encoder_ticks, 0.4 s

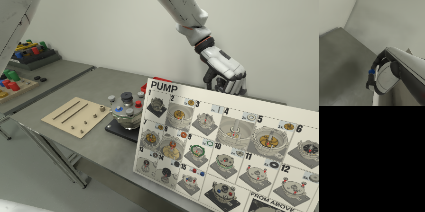R joints 19 43 76 -68 90 80, 605 -346 984, -15 0 -99, -38 -92 6, 5, tips 24 46 154, 26 84 157, 9 62 94, -14 59 84, -30 58 76. Torso joints 586. Camera 136 -216 1321, 76 17 -63, 18 -98 -5
2266,2542,2913,1273,3075,2961,5,24,46,154,26,84,157,9,62,94,-14,59,84,-30,58,76,586

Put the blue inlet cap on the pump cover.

2187,2522,2900,1271,3165,2954,0,24,48,154,26,81,156,9,62,94,-14,60,84,-30,58,76,586
